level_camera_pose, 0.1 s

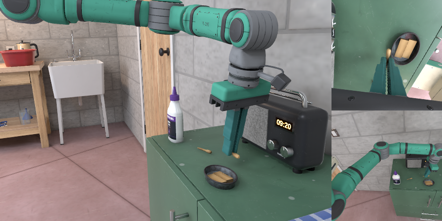R 143 265 615, -10 98 18, -88 0 -48, 5. Camera 1129, -1 26 97, 100 3 0
R536566404490598518412500452005

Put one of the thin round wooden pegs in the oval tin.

R535567403494599512411500455000
